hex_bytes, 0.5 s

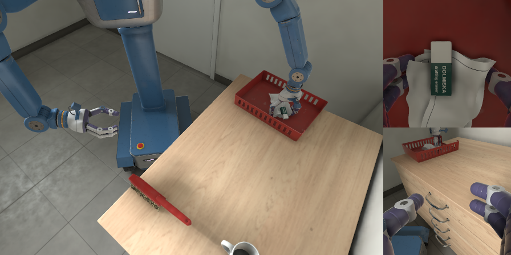R -291 609 495, 95 27 15, 16 -1 -99, 56, tips 0 -37 145, 12 36 147, -12 36 147. L 413 777 678, 1 100 0, -100 1 -9, 79, tips 0 51 146, 12 -45 147, -12 -45 147. Camera 799, -1 80 61, 100 2 0

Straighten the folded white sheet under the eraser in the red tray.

8008008008008008008DC8008008008008008008008008008048077FF800800800708800800800800825801800818800
